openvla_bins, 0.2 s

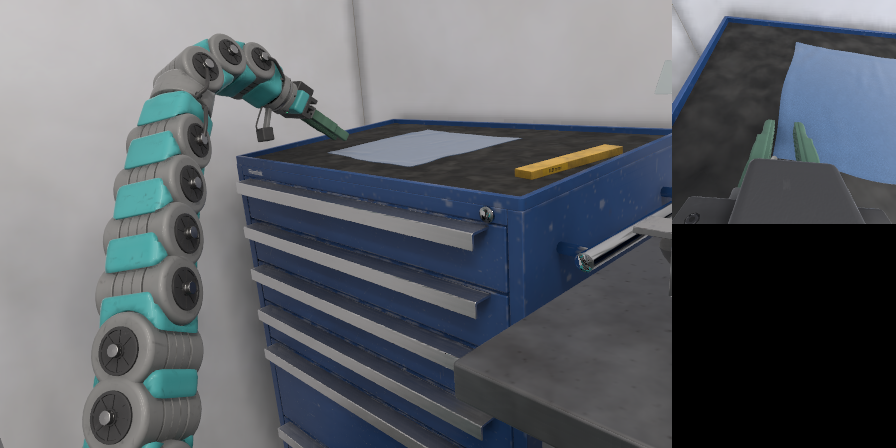R 2 -178 1155, 68 37 63, 62 17 -77, 22. Camera 1170, -11 -95 -30

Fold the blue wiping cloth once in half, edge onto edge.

129 137 126 119 126 137 70
